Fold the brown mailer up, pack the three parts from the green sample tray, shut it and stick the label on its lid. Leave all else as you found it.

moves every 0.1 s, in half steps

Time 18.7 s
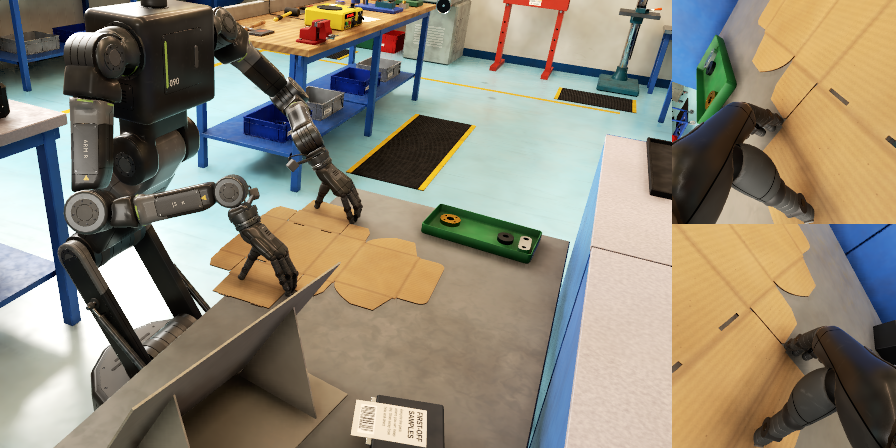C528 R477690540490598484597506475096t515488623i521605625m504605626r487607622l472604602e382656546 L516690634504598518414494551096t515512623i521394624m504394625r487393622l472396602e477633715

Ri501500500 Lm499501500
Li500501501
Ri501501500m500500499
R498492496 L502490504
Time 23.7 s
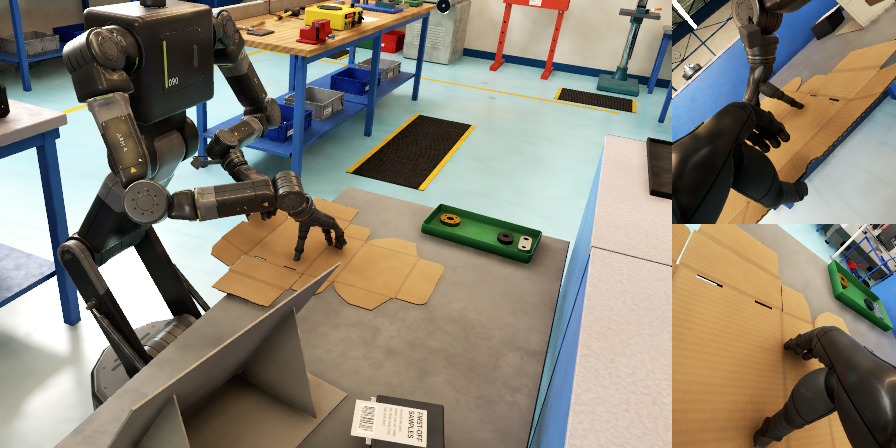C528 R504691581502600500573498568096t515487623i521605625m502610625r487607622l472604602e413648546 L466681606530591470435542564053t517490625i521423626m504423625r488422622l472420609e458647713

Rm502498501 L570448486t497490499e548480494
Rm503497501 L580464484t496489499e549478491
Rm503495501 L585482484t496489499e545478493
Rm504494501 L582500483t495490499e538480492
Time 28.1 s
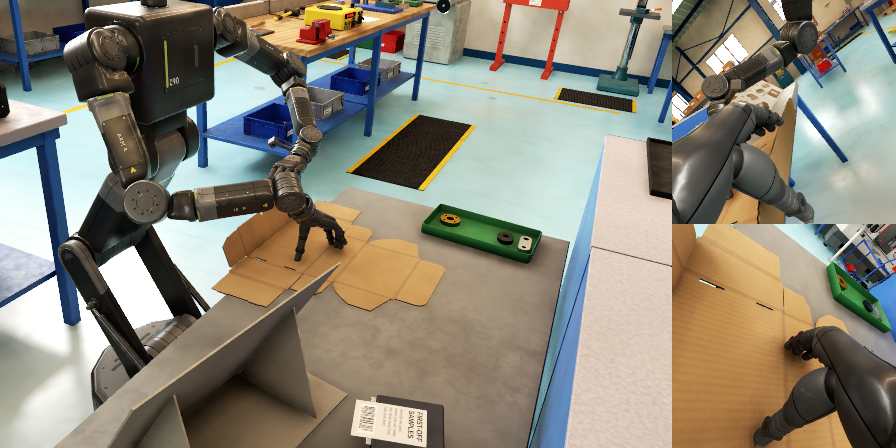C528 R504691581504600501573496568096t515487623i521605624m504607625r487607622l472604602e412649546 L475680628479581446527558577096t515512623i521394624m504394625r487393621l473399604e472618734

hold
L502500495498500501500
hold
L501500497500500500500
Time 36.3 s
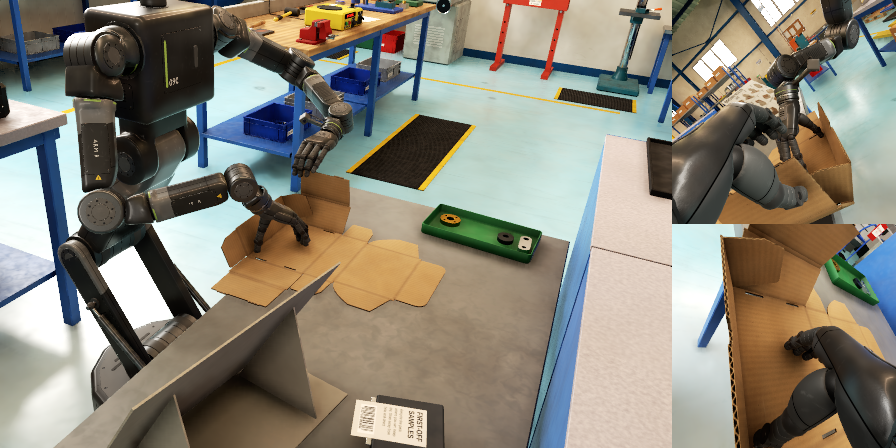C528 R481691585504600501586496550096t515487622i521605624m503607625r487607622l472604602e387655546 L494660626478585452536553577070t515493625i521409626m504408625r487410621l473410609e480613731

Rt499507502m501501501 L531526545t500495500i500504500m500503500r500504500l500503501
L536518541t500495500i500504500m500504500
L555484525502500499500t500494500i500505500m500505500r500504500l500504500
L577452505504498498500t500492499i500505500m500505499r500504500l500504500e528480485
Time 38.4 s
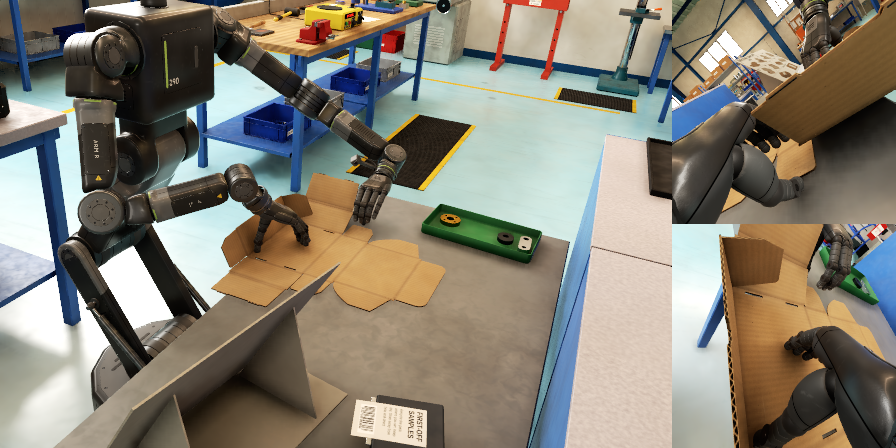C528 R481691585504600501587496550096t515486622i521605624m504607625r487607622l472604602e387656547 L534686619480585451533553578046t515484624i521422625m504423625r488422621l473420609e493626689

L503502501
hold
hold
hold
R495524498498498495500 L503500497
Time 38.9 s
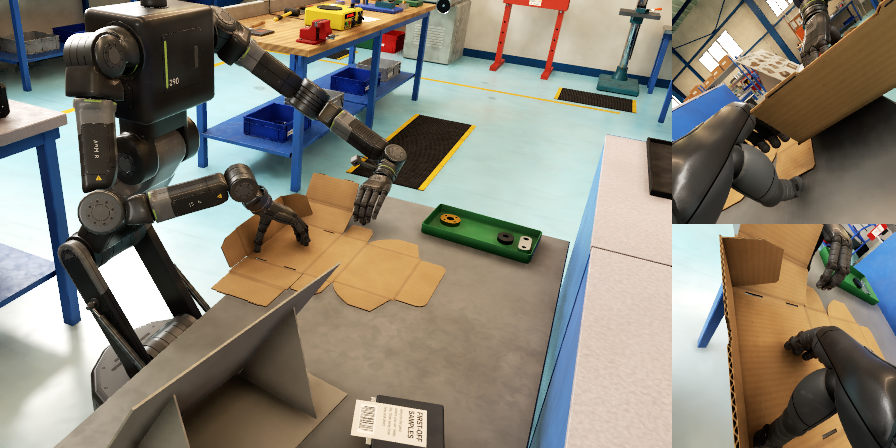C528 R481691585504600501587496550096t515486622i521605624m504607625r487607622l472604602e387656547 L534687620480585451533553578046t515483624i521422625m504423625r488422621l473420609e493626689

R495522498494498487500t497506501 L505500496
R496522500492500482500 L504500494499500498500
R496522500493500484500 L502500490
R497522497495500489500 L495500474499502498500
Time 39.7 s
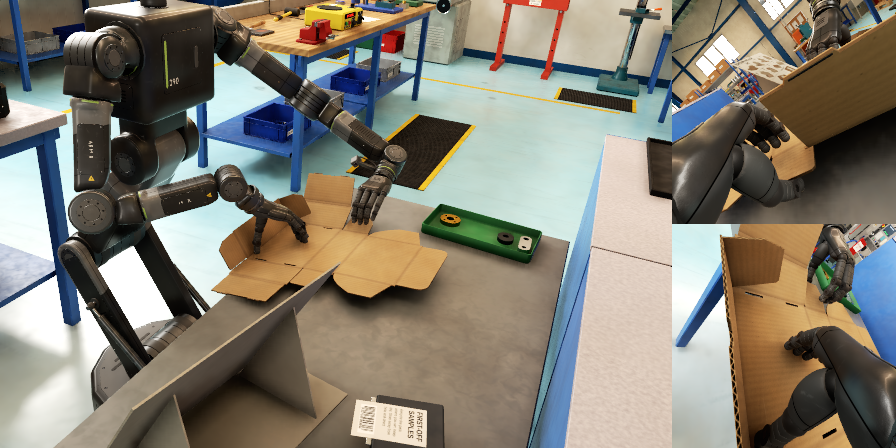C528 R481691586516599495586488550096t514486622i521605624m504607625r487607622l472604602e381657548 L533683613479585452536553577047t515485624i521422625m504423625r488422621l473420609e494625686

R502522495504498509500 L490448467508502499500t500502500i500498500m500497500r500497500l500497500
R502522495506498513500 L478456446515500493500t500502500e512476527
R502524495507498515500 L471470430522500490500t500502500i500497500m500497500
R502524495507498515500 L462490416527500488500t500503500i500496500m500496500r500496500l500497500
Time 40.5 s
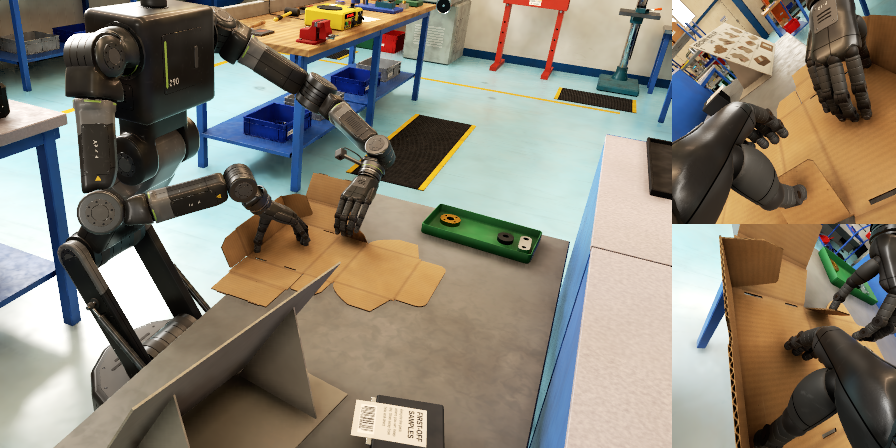C528 R481691585504600501587496550096t515486622i521605624m504607626r487607622l472604602e387656546 L521680588489597477541525588063t515494624i521415625m504415625r488415621l473414609e498619679

R497524499 L479550453518500492500m500497500r500497500e499498444
L487536471510500493500t501506499i500494500m500494500r500494500l500497499
L494520483t500503500i500497500m500497500r500497500l500499500
L499508492t500505500i500494500m500494500r500494500l500497499
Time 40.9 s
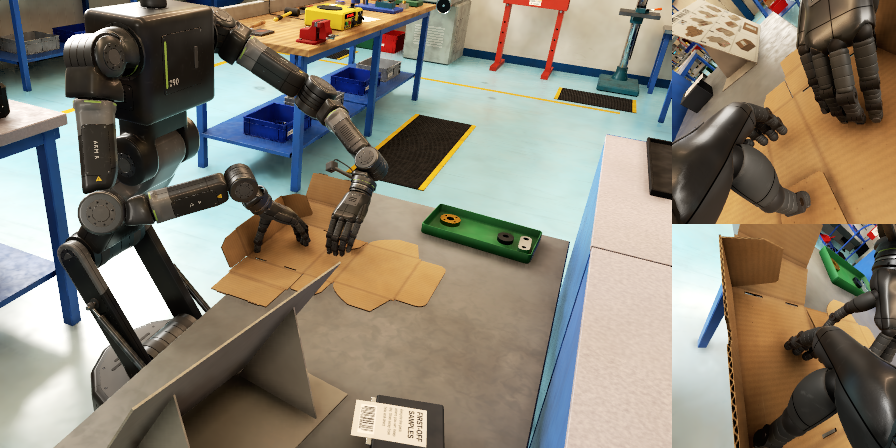C528 R481691585504600501587496550096t515486622i521605624m504607625r487607622l472604602e388656546 L518687581494599486542515589076t516501623i521410625m504410625r487409621l472409608e498619671

Rm501497501 L500502496500498500500t499501501i500498500m500497500r500498500
L505474502504498498500t499505500i500494500m500494500r500494500l500493497
R497520499 L517446512507500497500t499502501i500498500m500498500r500498500l500497499
R497498499m500496501 L532436536507500497500t499506500i500494500m500494500r500493500l500495498
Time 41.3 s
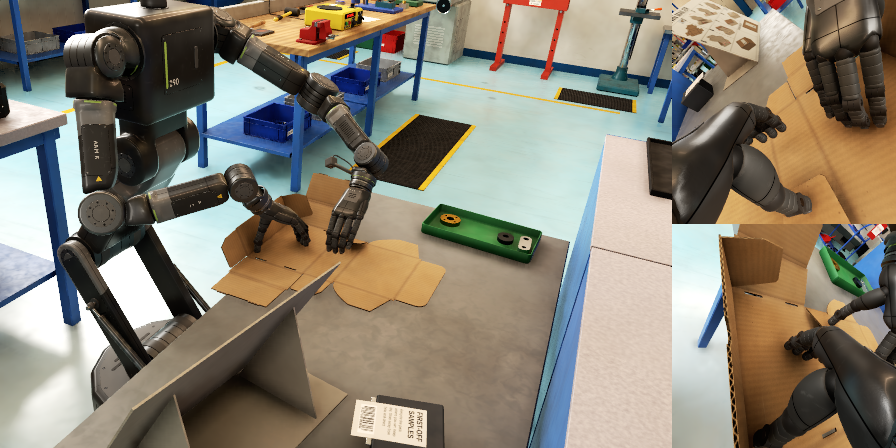C528 R481691585504600501587496550096t515486622i521605624m505607625r487607622l472604602e388656546 L519682582495599489542512590086t515506624i521405625m504405625r487404621l472404606e500616672

R493472499t497506501 L537446558t500501500i500497500m500497500r500497500
R480438496505494496500 L527446551501496502500t500503500i500497501m500493500r500493500l500495497e514468551
R458412490509488491500t500498501m500501500 L506444528501492502500t501500500i500497500m500496500r500497500e511466543
R439408486514482487500t502496500m500503499 L474470496504480498500t500505499i500493499m500493500r500494500l500494497e509474529
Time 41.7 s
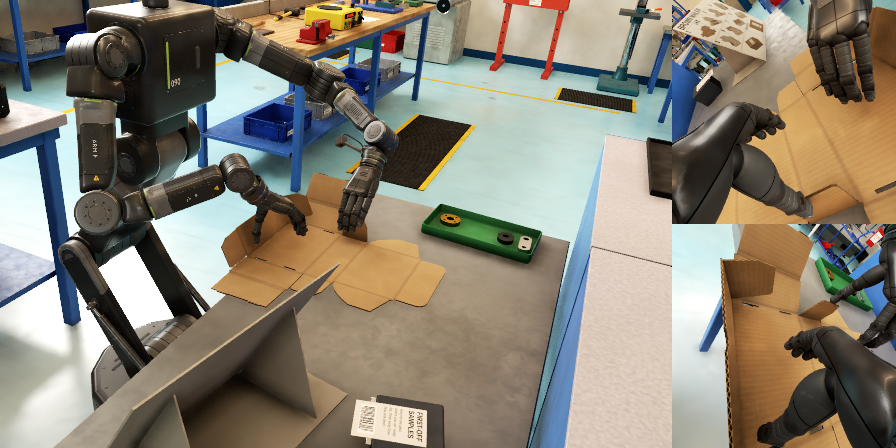C528 R478681584506600504585493553096t513491623i521605624m504604626r487607622l472604602e385654542 L525671590496599490539511591095t515509624i521400626m504399625r487398621l473401605e503610681

R427418485518478485500 L450508481507470497500m500495500r500495500
R425440484520476482500t502499500e421468450 L438544480508464499500l499495497
R427462485522476481500e410462455 L442566489506462499500
R433490487522476481500e408458462 L444576492506462499500
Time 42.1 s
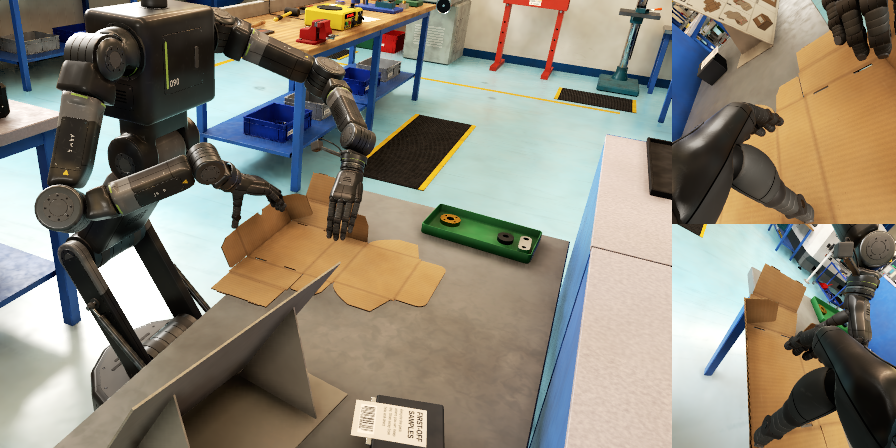C528 R464669582515597518574477563096t515488623i521605624m504606625r487607622l472604602e370648532 L515678587499600495518505598096t515512623i521394624m504394625r487393621l473398603e503609684

R440508488521474479500 L446574492506464499500
R450528487521476479500 L461558491504478498500
R460540483521476479500 L480546496502490499500
R470546483522478481500 L497536499
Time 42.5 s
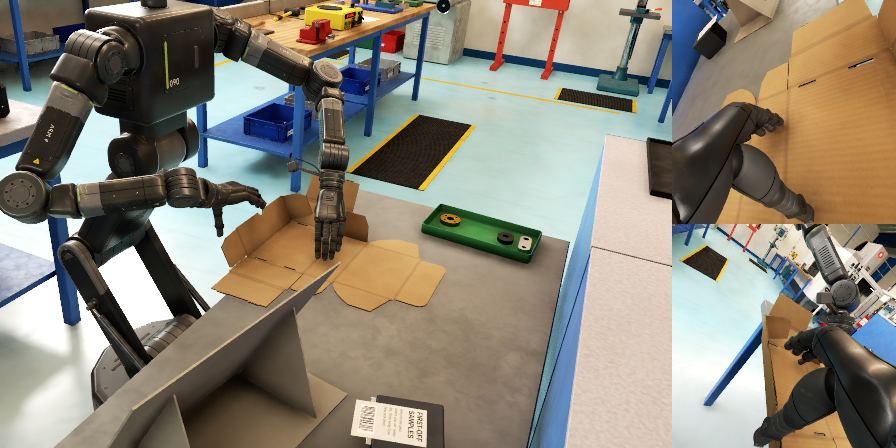C528 R454672580524591535558458569096t515488623i521605624m504606625r487607622l472604602e356640527 L507690586500600498502502600096t515512623i521394624m504394625r487393621l473399604e502612682

R480548480521476479500 L501532502
R493544479521476479500 L501530506
R505538476520476480500 Lt500497501m500497501
R510524482514484487500
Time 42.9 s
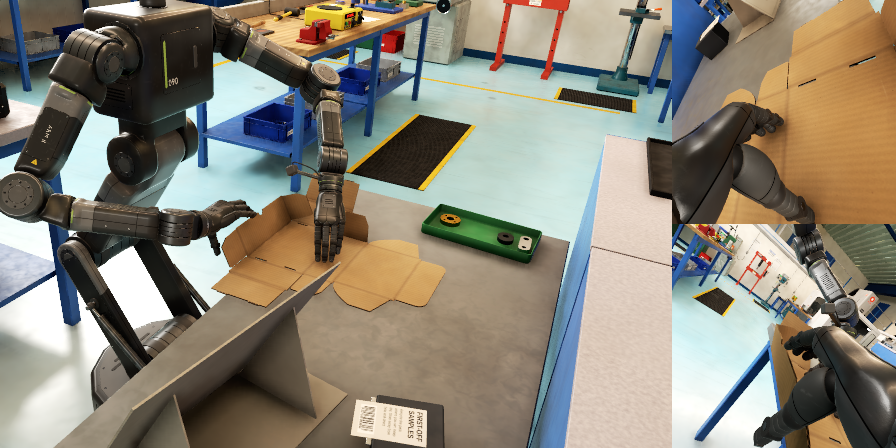C528 R451680576529580552540441570096t515488623i521605624m504606625r487607622l472604602e356643531 L507691585501600496501504600096t515515622i521394624m504396625r487393621l473399604e501614682

Lt501496501
Lt500495502m499496501
Lm499495501
Lt500494502
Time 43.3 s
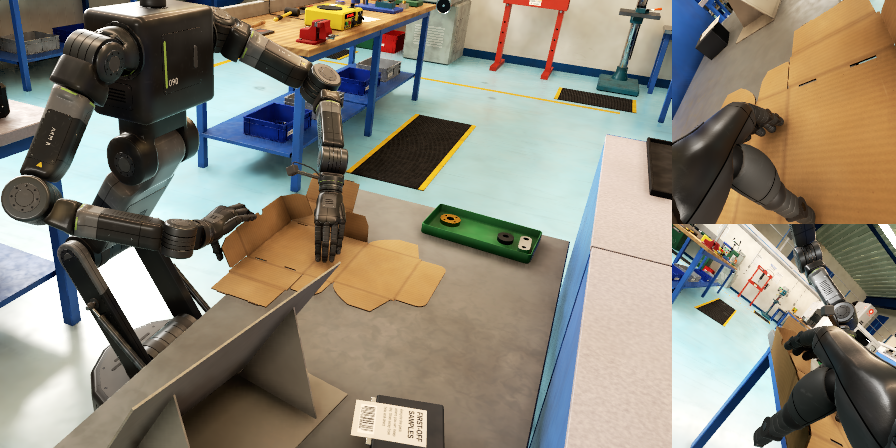C528 R452682576529578555536438569096t515488623i521605624m504606625r487607622l472604602e358645532 L507691585501600496502504600096t515515622i521394624m505396625r487393621l473399604e501614682

Lt500494502m498494501
Lt500493502
R506500499 Lm498493501
R508500499 Lt500493502
hold
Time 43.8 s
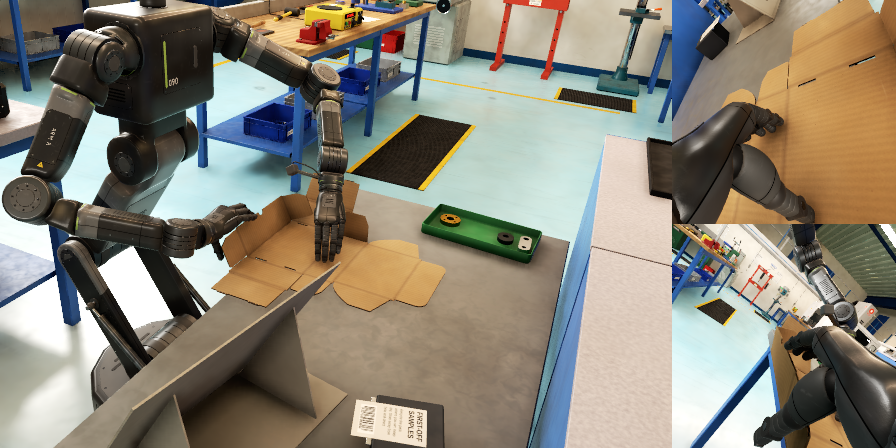C528 R453682576529578555536438569096t515488623i521605624m504606625r487607622l472604602e358645532 L507691585501600496502504600096t515514622i521394624m504395626r487393621l473399604e501614682

Lt500493502m498493500
Lt500492502
Lm498492500
hold
R509500491
R526496475498504501500 Lt500491502m497492500
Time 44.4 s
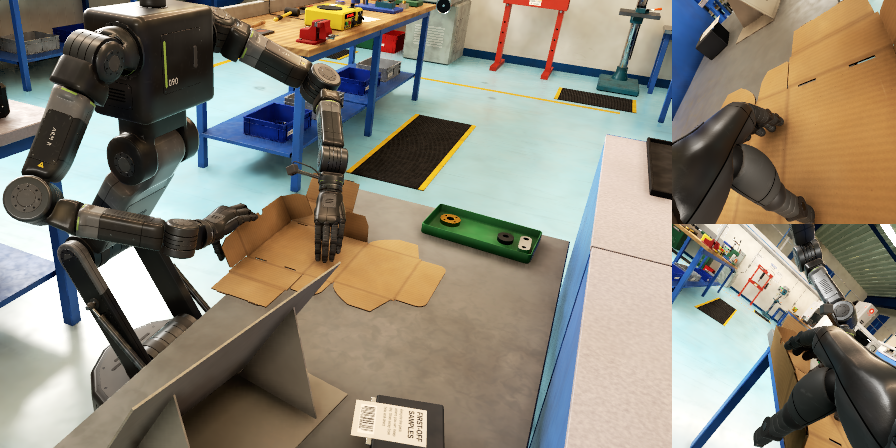C528 R453682575529579554537438569096t515488623i521605624m504606625r487607622l472604602e359645532 L507691585501600496502504600096t515513622i521394624m504394626r487393621l473399604e501614682

R544492462499506503500
R553484463501506502500 Lt500492502
R560478473 Lt500493501m498493499
R568472491500500500500 Lt500494501m498495499
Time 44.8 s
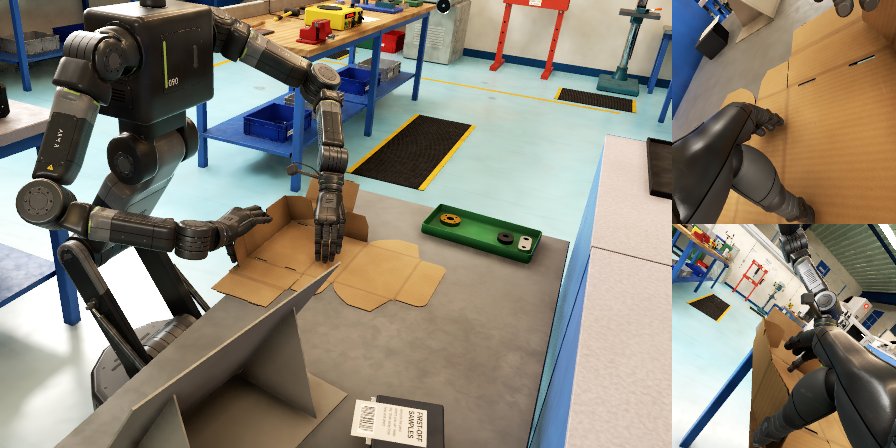C528 R463678569531579554539438568096t516488623i521605624m504606625r487607622l472604602e366646530 L508691585501600497502503600096t515513622i521394624m503390625r487393621l473399604e501613682

R576472512500494500500t499500500
R576474536500488500500 Lt499494501m499499500
R561482558500480500500 Lm499501501
R542494578498472501500
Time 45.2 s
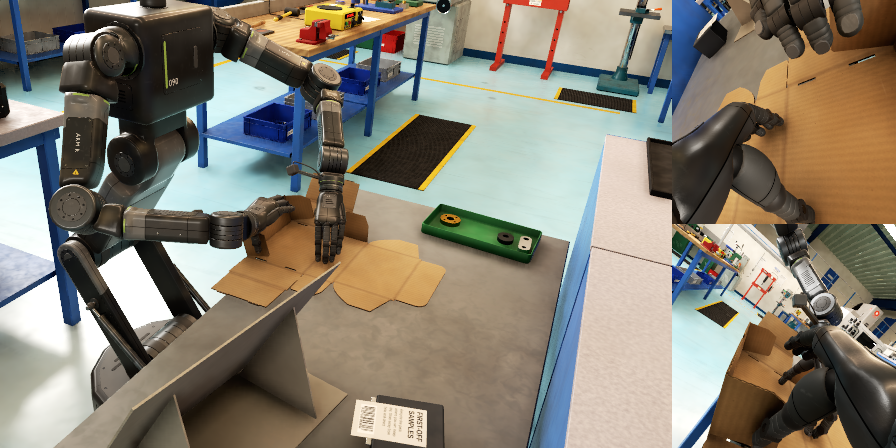C528 R476674577525579556533438572096t516486622i521605624m504606625r487607622l472604602e381648531 L508691585501600497502503600096t515514622i521394624m503388624r487393621l473398604e501613681

R518506584500466500500t498502500 Lm500503501
R498516582500464500500t498503501
R480522568500466500500 Lm500504501
R472522550500468500500t499503501 Lm500505502
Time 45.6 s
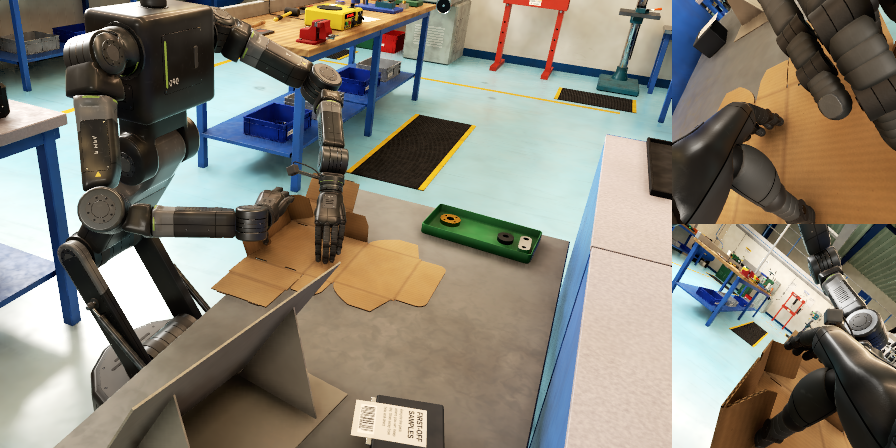C528 R474677592511579560515439578096t514487623i521605624m504606625r487607622l472604602e393650536 L508691585501600497502503600096t516514622i521394624m503389624r487393621l473398604e501613681

R473518532500474500500t500503501 Lm500506502
R485510516500484500500 Lt498493501m500507502
Lm500508503
Rt502501500 Lm500509503
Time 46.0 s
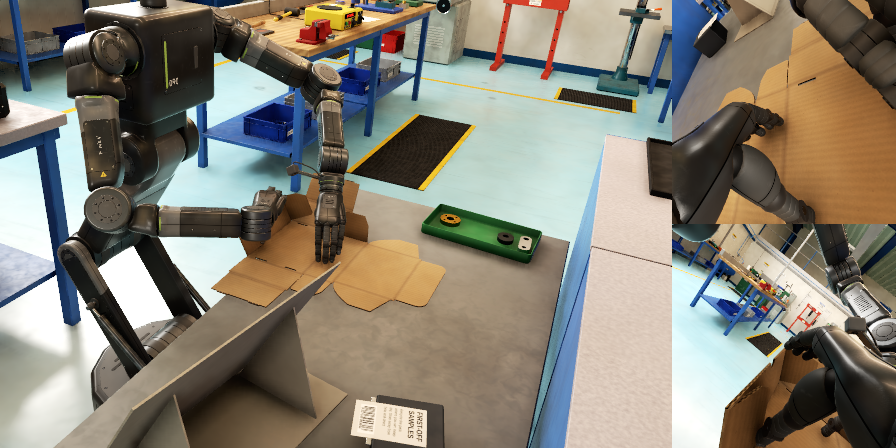C528 R471679596505579561507439579096t513489623i521605624m504606625r487607622l472604602e395650537 L508691585501600497501503600096t516515622i521394624m503389624r487393621l472398604e501613681

R508496490503506501500e496496491 Lm501510503
R527482464503520501500t503501500 Lm501511503
R537470435500534500500 Lm501512503
R527466413500540500500t502499500 Lt497493502
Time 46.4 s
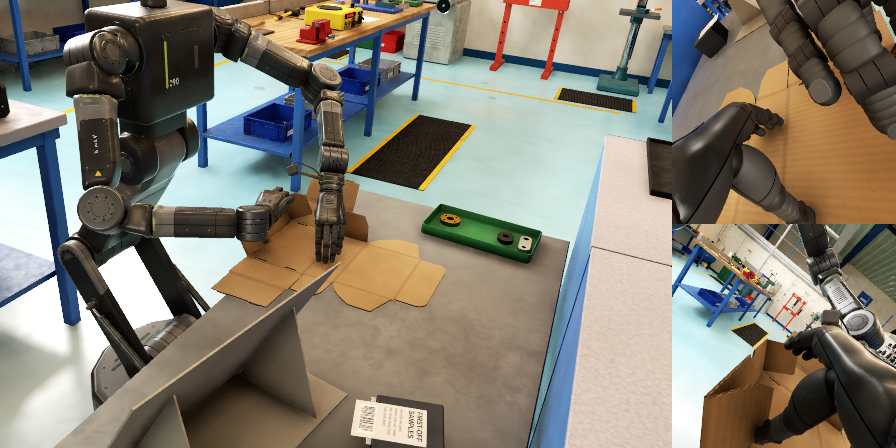C528 R476675587514579559519439577096t515490623i521605624m504606625r487607622l472604602e393649534 L508691585501600497501503600096t516515621i521394624m504390624r487393621l472398603e501613681

R499474406500538500500t500499500 L497520508m500513503
R472484414500532500500t500498500 L497498508m500514503
R453488429496522502500t499510501i500491501m500495500r500496500l500497502 L482482515503498501500t497492502
R441482441489510505500t500510501i500490501m500489500r500490500l500493504 L447480528503488501500m501513502
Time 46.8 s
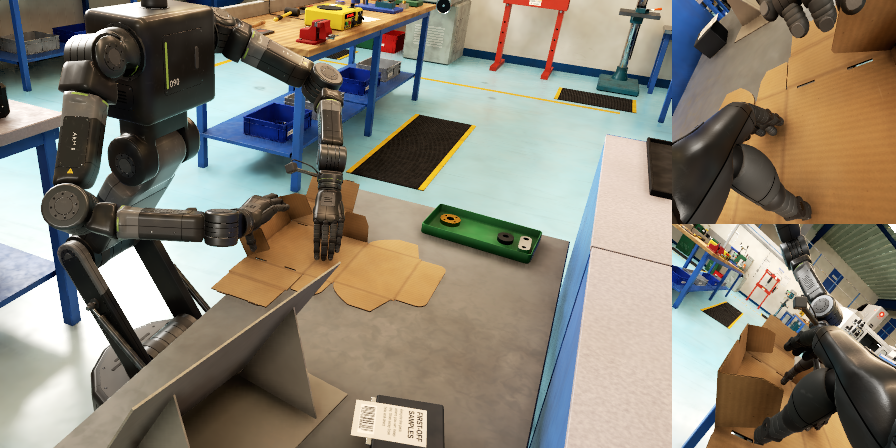C528 R470672571525580554534440573094t515493624i521600625m504604625r488604622l472603603e379646528 L506689586500600498500502600095t513508623i521394624m504402627r487393621l472398603e501613683

R438480445479502507500m500489500r500489500l500492504 L411484540500478500500t501501500m501501500
R439490442474500512500t500504500i500496500m500494500r500495500l500496502 L389488546498472501500t502504500m500493498
R443508438473500512500m500497500r500497500l500497501 L404494539496474500500m500491498
R454526433474500512500 L446512522497484499500m500493498
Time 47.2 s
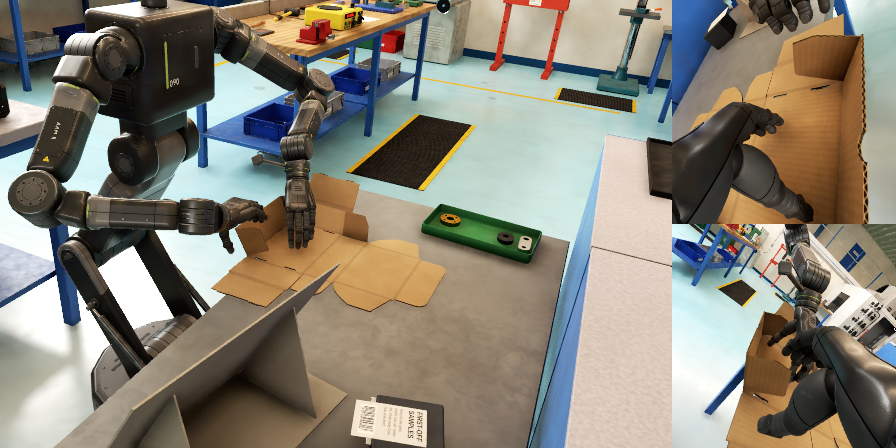C528 R459671558519590540538456581080t515499624i521594625m505595625r488596622l472596606e368637520 L487688594501600496483504599096t514512623i521394624m504396626r487393621l472397603e496620695

R463540433474500512500 L484528507t501501500m500496499
R472550434477500513500l501498501e488472479 L503534501
R478556436477500513500 L503530501
R481560438479500512500
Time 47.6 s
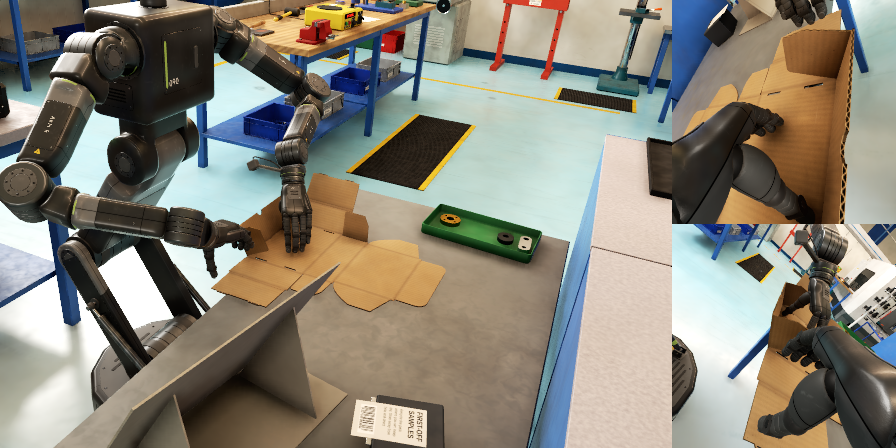C528 R453682545512596525541472587080t515500624i521594625m505594625r488595622l473594607e365632515 L486691594501600496482505598096t515516622i521394624m504396625r487393621l472397603e494624695

R486554449480500509500l500501500 L501524506t500496501
R493532470 Lt501495502m500497501
R501510488495500502500
Lt501494502
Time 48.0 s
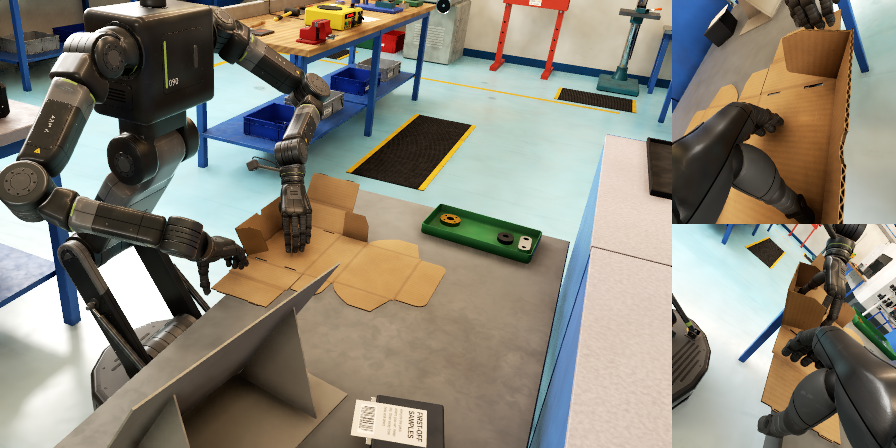C528 R451688539509598519542479589080t515500624i521594625m505594625r488595622l473595607e365631515 L486691594502600496482505598096t515515622i521394624m504396625r487393621l472397603e494624695

Lm500496501
Lt501493502
R503500501 Lm500495501
Lt501493503
R502500504 Lt501493503
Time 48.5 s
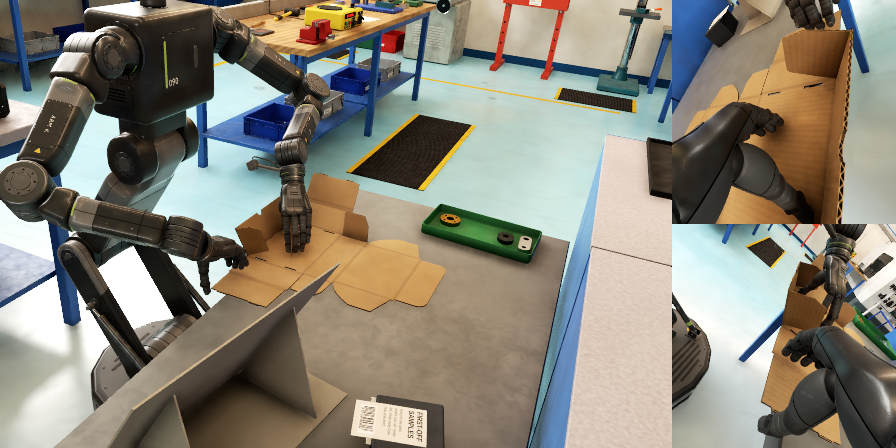C528 R451688539509598518542480589080t515500624i521594625m505594625r488595622l473595607e366631515 L486691594502600495482505598096t515514622i521394624m504395626r487393621l472397603e493624695

Lt501492502m500495500
R503500501 Lt502492502
Lm500495500
Lm500495500
Lt502491502
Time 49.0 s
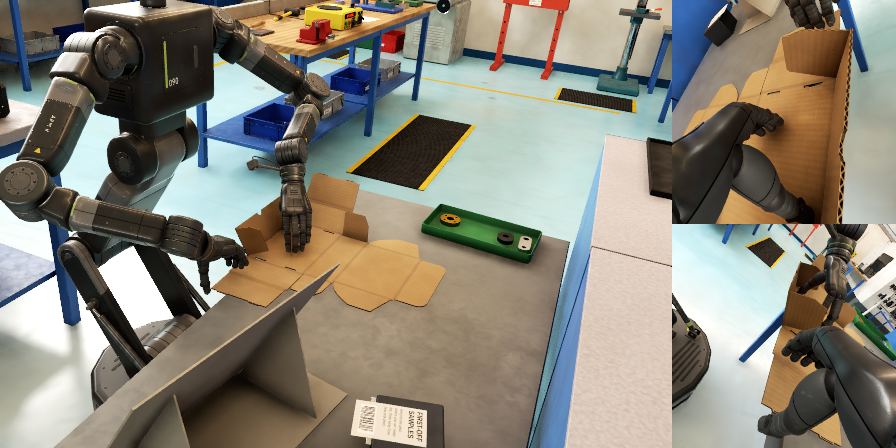C528 R451688540509598518542480589080t515500624i521594625m505594625r488595622l473595607e365631515 L486691594502600496483504598096t515514622i521394624m504393625r487393621l472397603e494624695

Lt502491503
R504512498
R505528498 Lt502491503m499496500
R509528511503500501500 Lt502490503
R517514528501500502500
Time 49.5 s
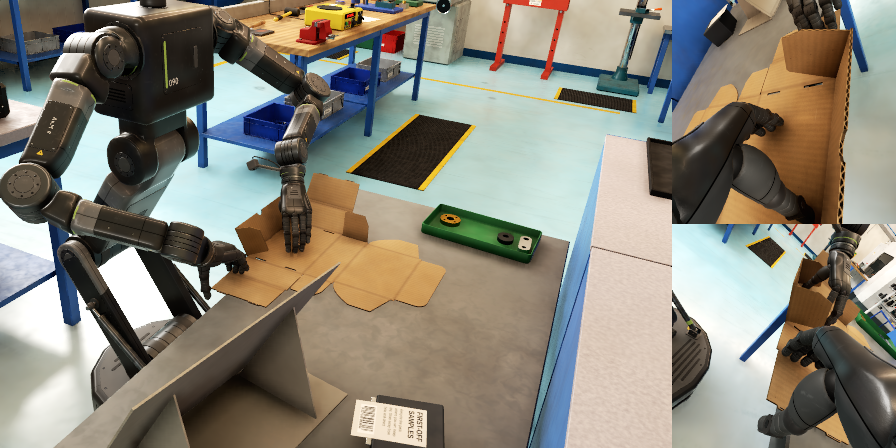C528 R451691540509598519542479588080t515500624i521594625m505594625r488595622l473595607e366633516 L486691594502600496483504598096t515514622i521394624m504393625r487393621l472397603e494624695

R518496531491500504500
R514486522480500509500 Lt502489503
R509478516474500512500 Lm500497500
R510474517475500513500 Lt502488503m500498500
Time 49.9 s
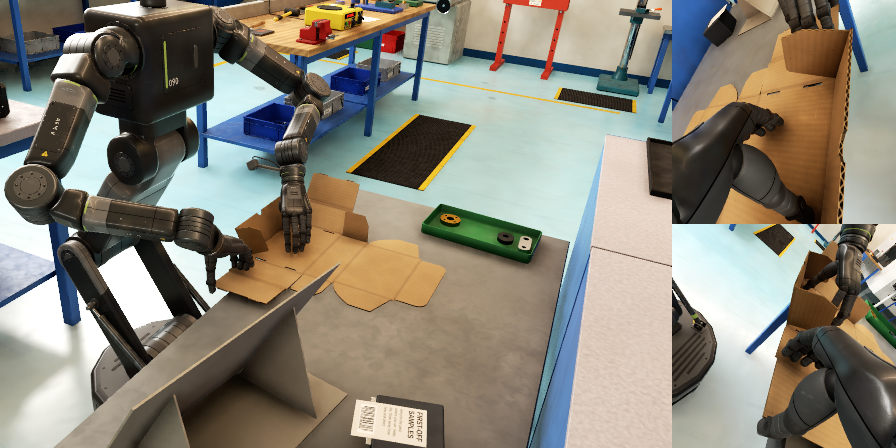C528 R453690544504600509542490590082t515497624i521594625m505594625r488595622l473595607e369633515 L486691594502600496483504598096t515514622i521394624m504392625r487393621l472397603e494624695

R513468518483500510500 Lt502488504
R514462522t500505501 Lm500499500
R514456527507500497500 Lt502487504m500500501
R516452530522498490500t499508501
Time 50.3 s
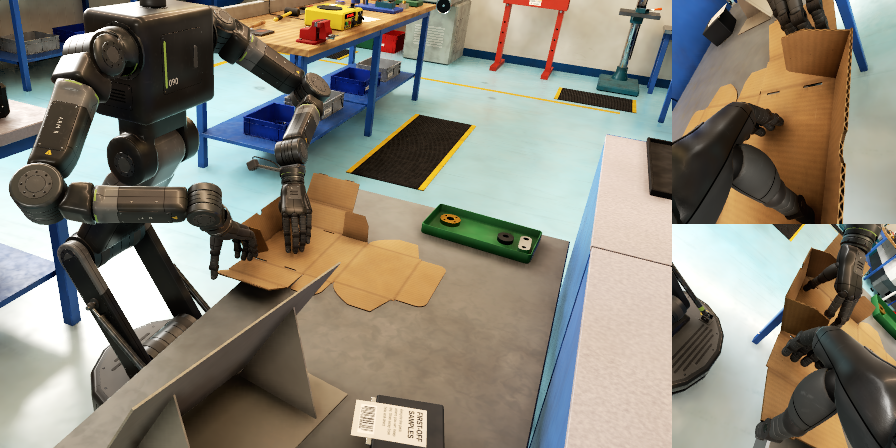C528 R455683547501600502543498590086t516493623i521594625m505594625r488595622l473595607e372631514 L486691594502600496483504598096t515514622i521394624m504391625r487393621l472397603e494624695

R518460536533498485500t499510501 Lt503486504m500501501
R520472539538500483500t499512501
R524490538540500482500t499512501
R529500531540500482500t500509501 Lt503486504m500502501
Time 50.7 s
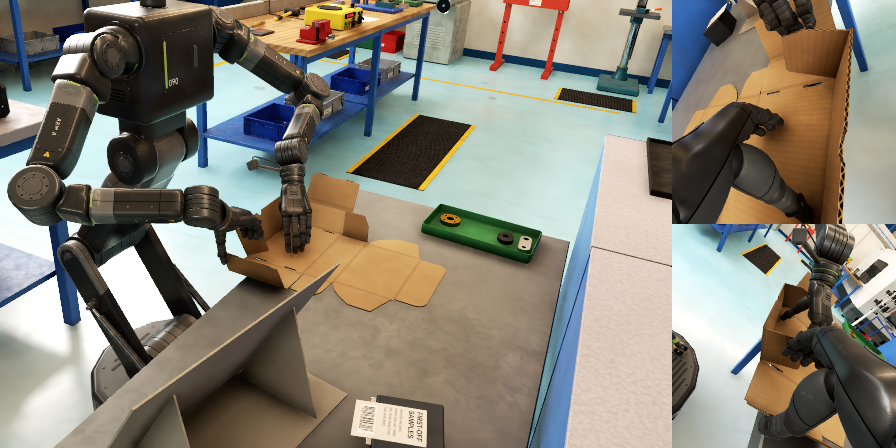C528 R458676555511596524541473587079t515500624i521594625m505594625r488595622l473595607e370634516 L486691594502600496483504598096t515513623i521394624m504391625r487393621l472397603e494624695

R532482527538500483500
R532448527538500483500t500504501 Lt503486504m500503501
R531424541529500487500t499505501
R535422554516500493500t498505501 Lt503485504m501504501
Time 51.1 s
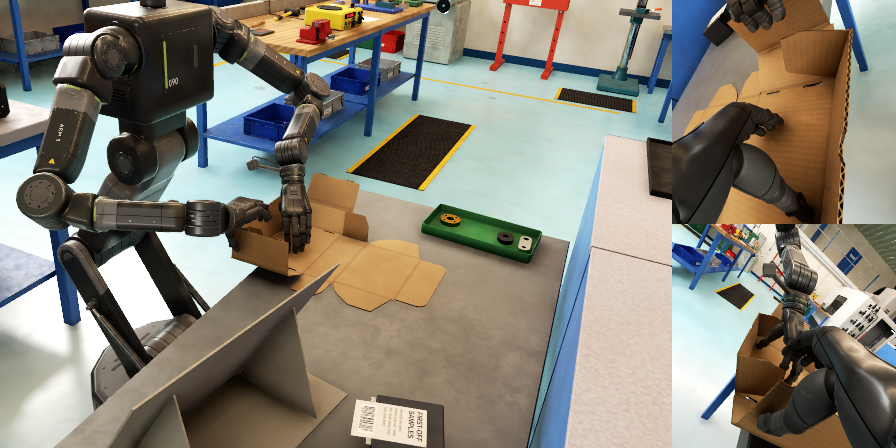C528 R464668561521586546537450578078t517501625i521594625m505594625r488595622l473595607e372639521 L486691594502600496483504598096t515513623i521394624m504391625r487393621l472397603e494624695

R541432571t497504501
R542448580i500499500m499499500r500498500 Lm501505501
R524472544t497503500
R499494494t499498499i500498500m500498500l500499501 Lm500506502
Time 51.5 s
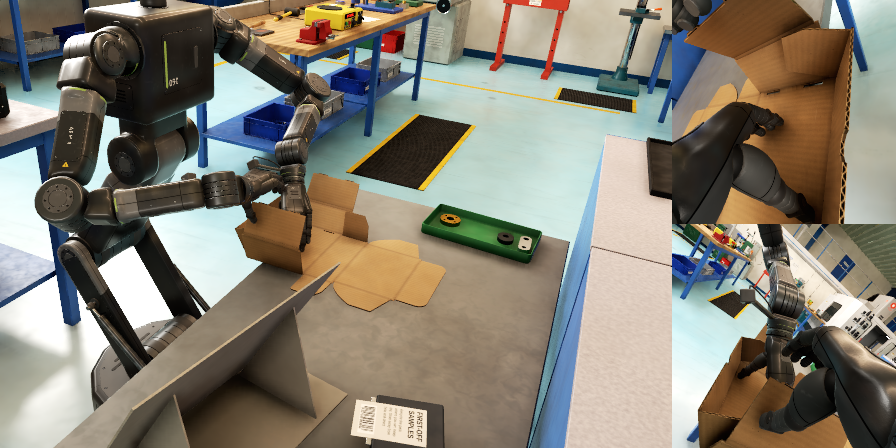C528 R470657575522585548536448577075t514503625i521593625m504594625r488594622l473595607e380641522 L486691594501600497483504598096t516513623i521394624m504391625r487393621l472397603e494624695

R481510454t501501500i500496501r500494500l500495502 Lt502484504
R475514443t501503500i500495501m500498500r500494500 Lm500507502
R477520444t501506500i500494500m500497500r500494500l500495501e471484485
R482522445i500496500r500496500 Lm500508502
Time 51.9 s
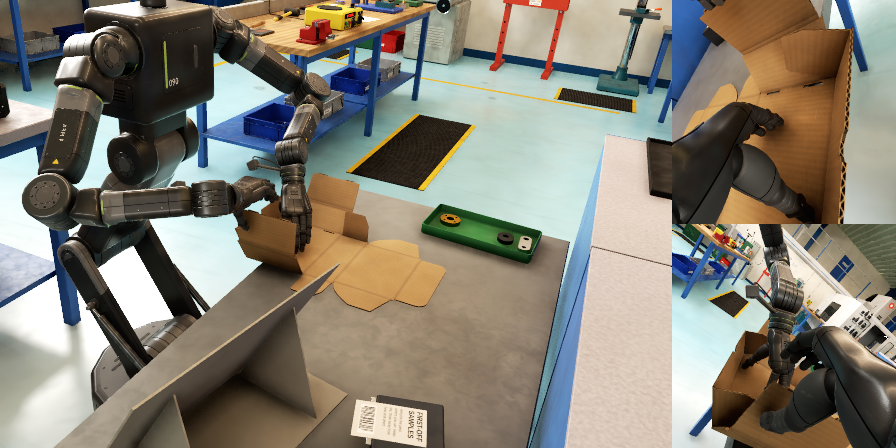C528 R466660565522585548536447577070t515505625i521588626m504591625r488588622l473589609e374638520 L486691594502600496483504598096t515513623i521394624m504391625r487393621l472397603e494624695

R484526446t501504500i500497500m500497500r500497500l500497500 Lt502483504
R486522445t500505500i500496500m500496500r500495500l500496500 Lm500508502
R509498443t500506500i500495500m500495500 Lm500509502
R541464440498500501500t500507500i500495500m500495500r500496500l500496500
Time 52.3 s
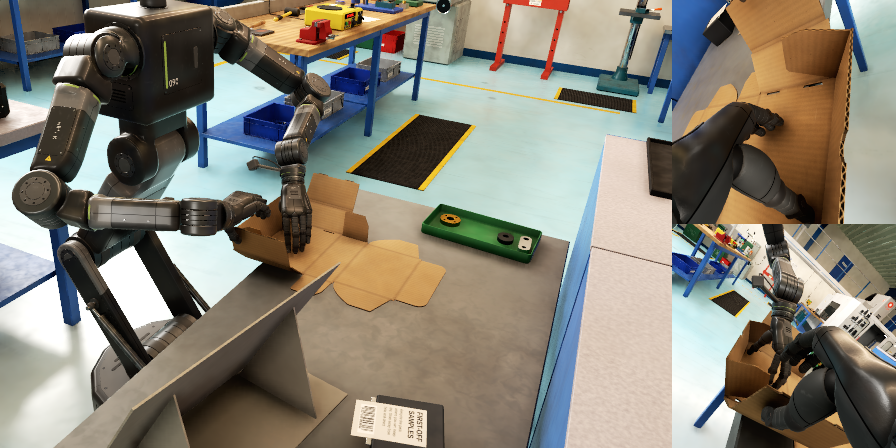C528 R463663554522585548536447577059t515511625i521583626m504587625r488583622l473584609e372636518 L486691594501600496483504598096t515513623i521394624m504391625r487393621l472397603e494624695

R571450438496502502500t500508499i500494500m500495500r500496500l500496500 Lt502482504m500510502
R585460440t500509499i500493500m500494500r500496500
R591486444t500511498i500492499m500493500l500498500
R595510448t501511498i500491498m500492499 Lm500511502
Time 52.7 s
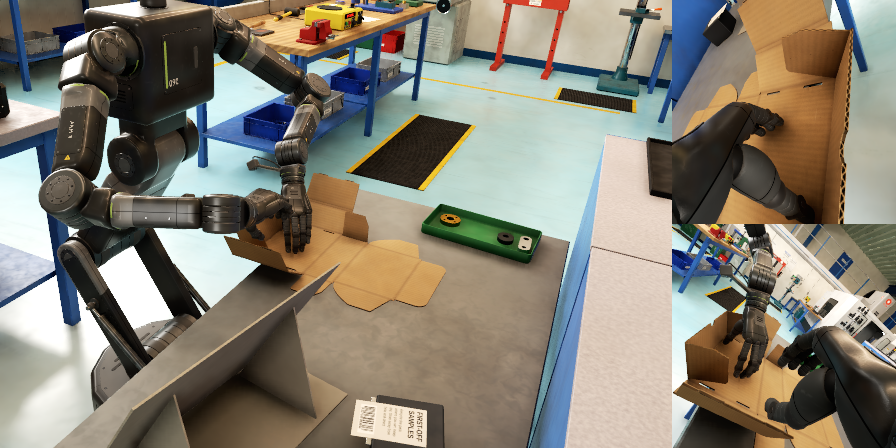C528 R478656542522585547537448577042t515521624i521575625m504580625r488579622l473580609e388634516 L486691594501600496483504598096t515514622i521394624m504392625r487393621l472397603e494624695

R591540459t500495500i500502500m500497500 Lt502481504
R583562469500502500500
R565584484 Lt502480505m500511502
R544596496499504498500 Lm501512502
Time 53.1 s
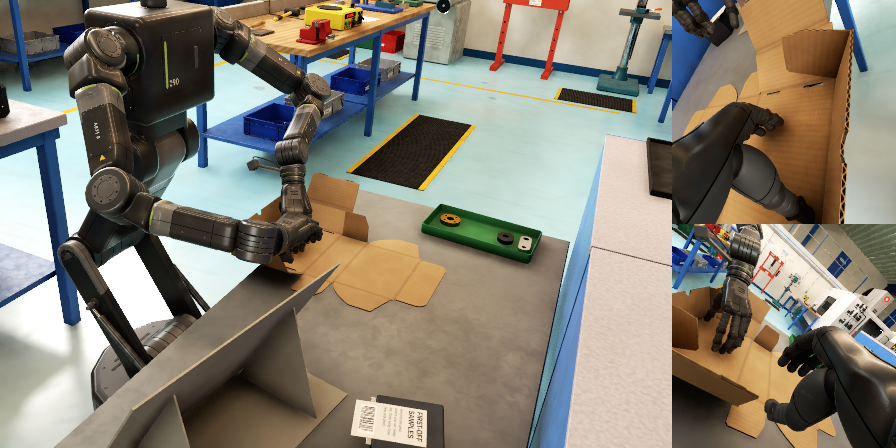C528 R494667536522585548537447576044t515517624i521577625m504577625r488578622l473580609e408633521 L486691594501600496483504598096t515514622i521394624m504392625r487393621l472397603e494624695

R526606508499504498500 Lt502479505
R511608515500504500500
R502578514 Lt502479505
R501534506 Lm500513503
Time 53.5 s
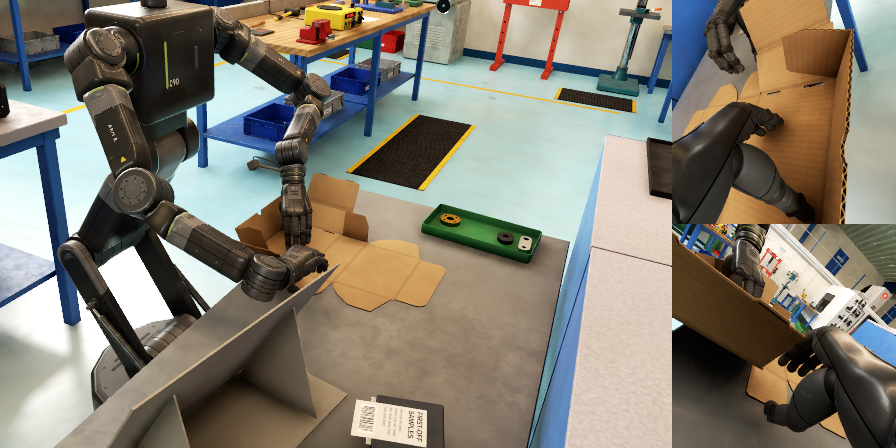C528 R497686538523585548538447575046t515516624i521577625m504577625r488578622l473580609e416635528 L486691594501600496483504598096t516513623i521394624m504392625r487393621l472397603e494624695

hold
R500500500
Lt502479505m500513502
L501526506500500500500m500514502
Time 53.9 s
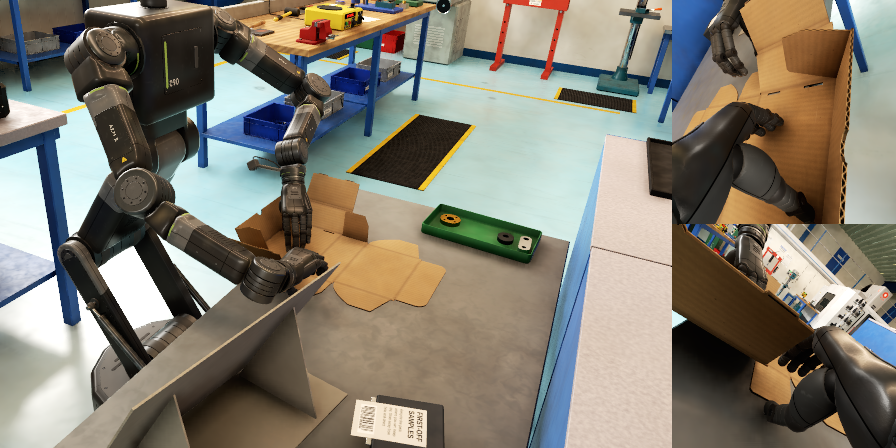C528 R497687538523585547539447576046t515516624i521577625m504577625r488578622l473580609e416635528 L486691594502600496483504598096t516513623i521394624m504392625r487393621l472397603e494624695

L499524507497500493500
R500500500499502498500 L497524508494500487500t501478505
L497524508492500482500t501478504
R503500507500500500500 L499524507493500484500t501479504m500510501
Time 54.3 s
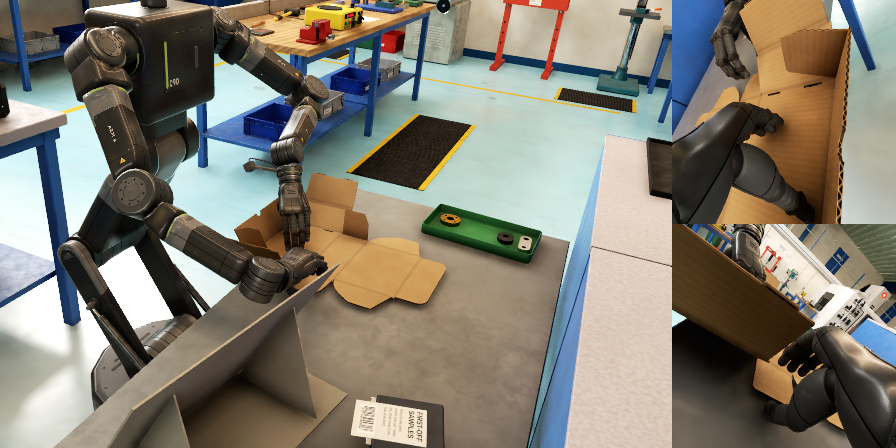C528 R497687538525585547539447576046t515516624i521577625m504577625r488578622l473580609e415636528 L486690594509599493484508598096t516513623i521394624m504396626r487393621l472397603e492626697

R517500523500494500500t500500501 Lt501480504e483518510
R525494535500492500500 L504526505497500497500m500509501
R520476526 L504526505
R511458515t500501500e484498485 L504526505499500503500m501507501
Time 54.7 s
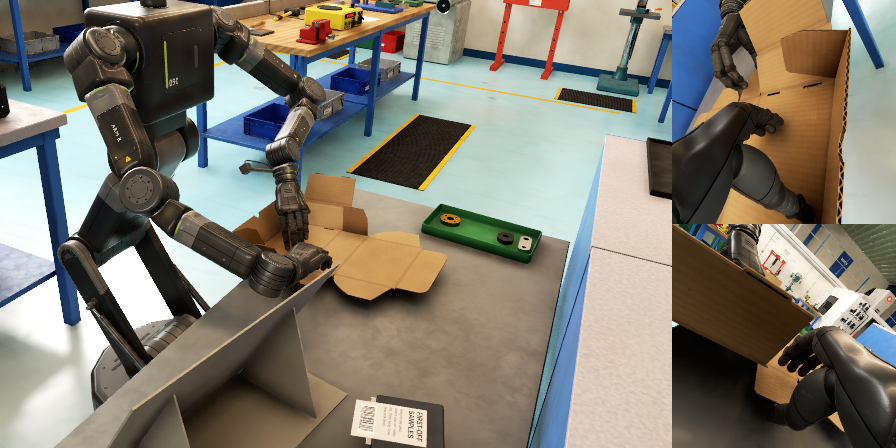C528 R500685543523585548536447577047t515515625i521577625m504577625r488578622l473580609e418635530 L486690594513599491484511598096t515513623i521394624m504397626r487393621l472397603e490627698

R513448518496500502500 L506526504502498505500t501479504m501506501
R518450536491500504500 L505526502504498509500
R529460555482500508500t499502499 L505526502506500513500m500505501
R535478568477500513500t499503499 L506526504504500514500
